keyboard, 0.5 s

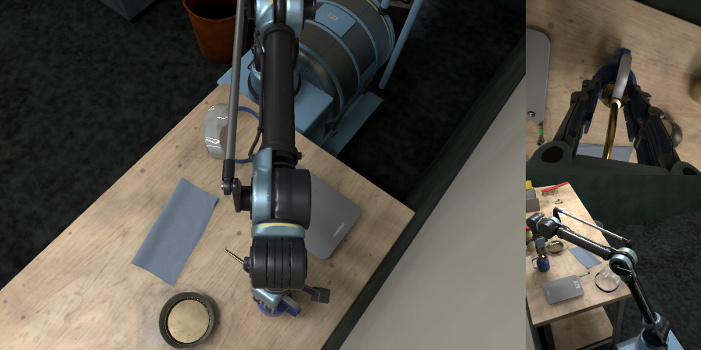R 25 841 132, 1 100 0, -58 0 -82, 42. Camera 1858, 0 91 42, 100 0 0

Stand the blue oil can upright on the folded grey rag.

> a3 r22 w2 x13
